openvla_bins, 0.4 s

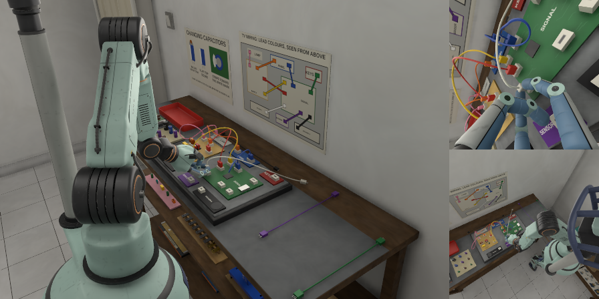R -67 63 1312, 66 32 68, -52 85 11, 17, tips 0 27 100, 11 -2 143, -12 -1 144. Base. Camera 758, -8 -87 -49

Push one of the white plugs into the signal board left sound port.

128 129 129 129 128 128 4 128 128 128 128 128 128 128 128 128 128 128 128
